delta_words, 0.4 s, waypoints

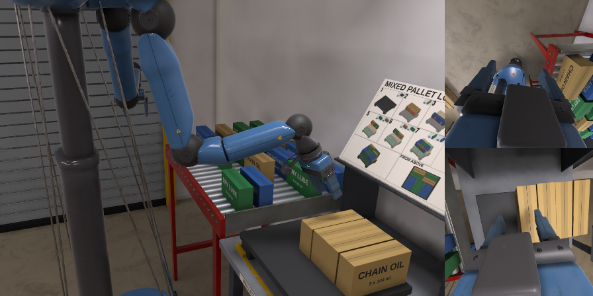R 318 506 1023, 46 89 0, 40 -21 -89, 64. L -433 503 1878, 0 100 0, 99 0 14, 94. Base. Camera 687, 0 34 94, 100 -1 0

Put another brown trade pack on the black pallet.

R left 42 up 31 away 141 tipaway 1 ccw 24 tipleft 1 open 11 L right 0 B500500500
